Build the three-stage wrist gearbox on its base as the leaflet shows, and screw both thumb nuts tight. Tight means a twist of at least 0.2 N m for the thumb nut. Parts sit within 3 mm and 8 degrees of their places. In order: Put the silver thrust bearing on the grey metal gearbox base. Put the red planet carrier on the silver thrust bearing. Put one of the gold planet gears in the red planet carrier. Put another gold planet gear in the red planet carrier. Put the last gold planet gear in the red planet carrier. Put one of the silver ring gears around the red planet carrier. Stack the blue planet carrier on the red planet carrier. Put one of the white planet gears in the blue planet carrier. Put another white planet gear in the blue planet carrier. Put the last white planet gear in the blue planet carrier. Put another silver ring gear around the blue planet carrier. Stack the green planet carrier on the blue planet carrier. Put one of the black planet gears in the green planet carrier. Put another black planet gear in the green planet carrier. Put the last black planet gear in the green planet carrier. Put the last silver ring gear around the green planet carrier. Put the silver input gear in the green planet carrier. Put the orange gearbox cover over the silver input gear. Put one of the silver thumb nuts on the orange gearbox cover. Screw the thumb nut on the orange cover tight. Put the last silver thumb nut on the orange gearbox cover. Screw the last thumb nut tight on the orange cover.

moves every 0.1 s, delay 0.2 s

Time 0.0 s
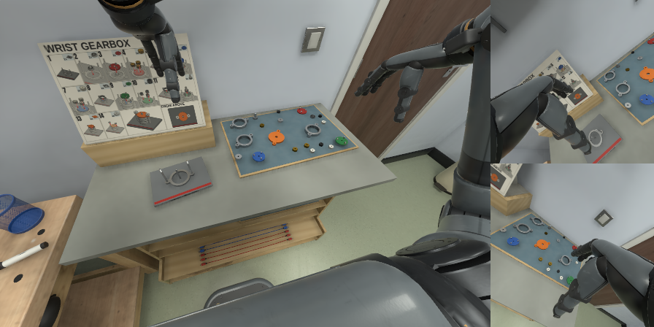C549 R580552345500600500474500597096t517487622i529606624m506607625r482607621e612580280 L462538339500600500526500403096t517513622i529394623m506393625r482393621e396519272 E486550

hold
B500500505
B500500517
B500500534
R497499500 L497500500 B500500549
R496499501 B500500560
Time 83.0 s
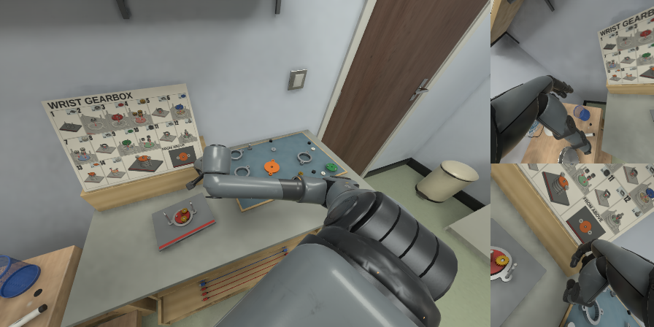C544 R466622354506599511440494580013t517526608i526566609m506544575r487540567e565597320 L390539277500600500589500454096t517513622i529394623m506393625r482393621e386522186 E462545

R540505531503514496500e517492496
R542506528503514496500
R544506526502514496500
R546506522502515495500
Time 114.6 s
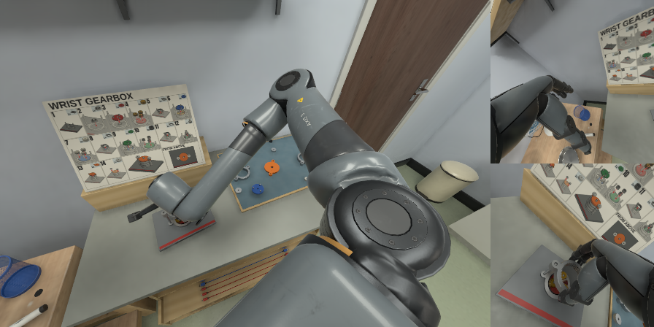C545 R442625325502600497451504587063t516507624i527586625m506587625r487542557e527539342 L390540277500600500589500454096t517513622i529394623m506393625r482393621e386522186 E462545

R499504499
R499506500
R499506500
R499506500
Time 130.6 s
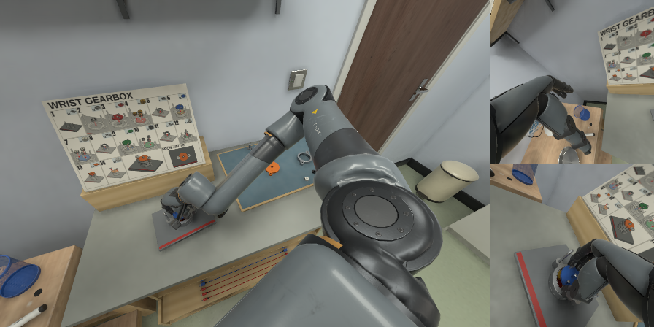C544 R442634325498600504410496543041t517517623i526574625m506576624r487542557e540547344 L390539277500600500589500454096t517513622i529394623m506393625r482393621e386522187 E462545

hold
Rt501520496i500491498m500489497r500501500
Rt500507499i500497499m500496499r500501500
Rt500499500i500501500m500501500r500499500
Rt500499500i500501500r500499500
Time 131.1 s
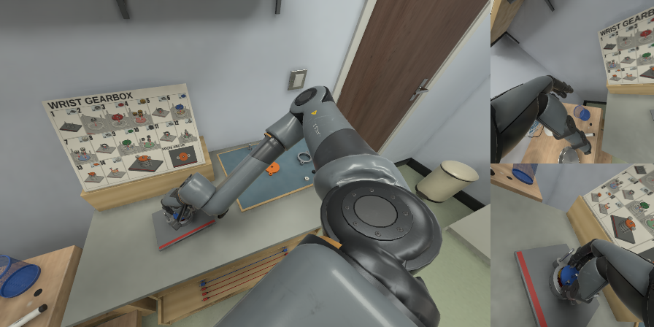C544 R442634325498600504410496543041t517517623i526574625m506576624r486542557e540548344 L390539277500600500589500454096t517513622i529394623m506393625r482393621e386522187 E462545

Rt500499500i500502500m500502500
Rt500499500i500502500m500502500
Rt501495500i501506500m500506500r500500502
Rt501492500i501509500m500508500r500499505
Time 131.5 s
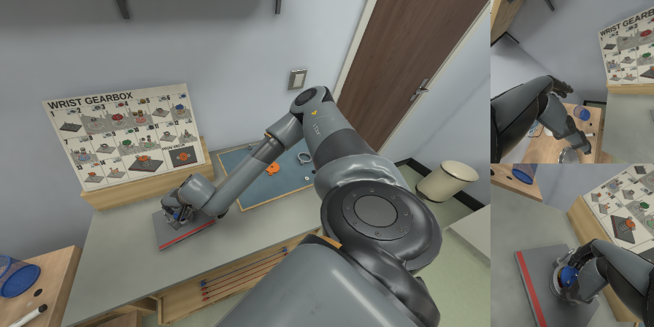C544 R442634325498600504410496543046t516514623i526576624m506578625r487542557e541548344 L390539277500600500589500454096t517513622i529394623m506393625r482393621e386522186 E462545

Rt500494500m500506500r500499507
Rt500497500r500498506
Ri500501500r500499505
Rt500501500
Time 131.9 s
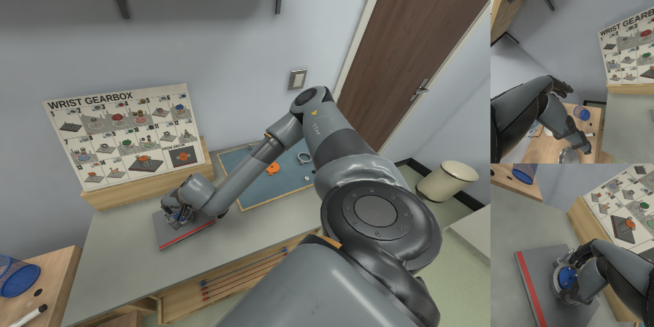C544 R442634325498600504410496543060t517508624i527584624m506585625r487541561e540548344 L390539277500600500589500454096t517513622i529394623m506393625r482393621e386522186 E462545

R500499500r500500502
R500491500
R500480500e501483499
R500471500
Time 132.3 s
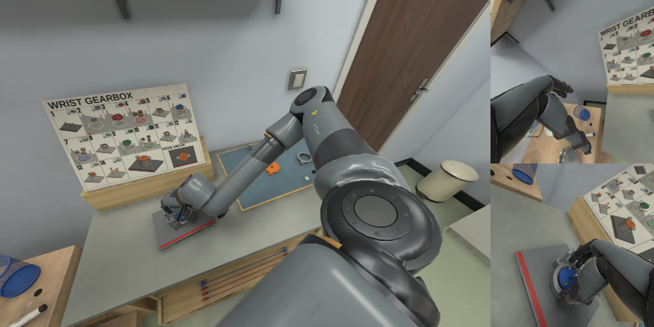C544 R442634325498600504410496543060t517508623i527585624m506585625r487540566e541548344 L390539277500600500589500454096t517513622i529394623m506393625r482393621e386522186 E462545

R500466499
R500471499
R500479500
R500489501
